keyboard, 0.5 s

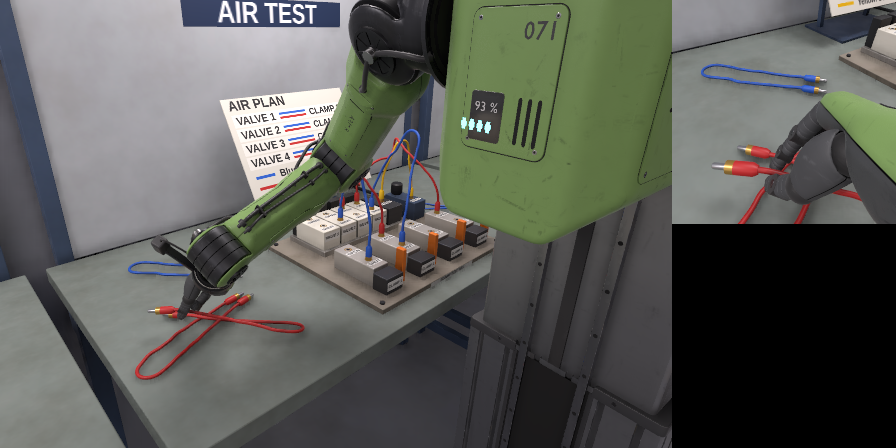R -261 459 684, -51 86 3, 14 6 99, 0, tips 19 37 125, 22 56 126, 6 33 91, -18 144 97. Base. Camera 1361, 0 39 92, 100 0 0

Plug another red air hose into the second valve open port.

> a1 r9 s1 k1 j2
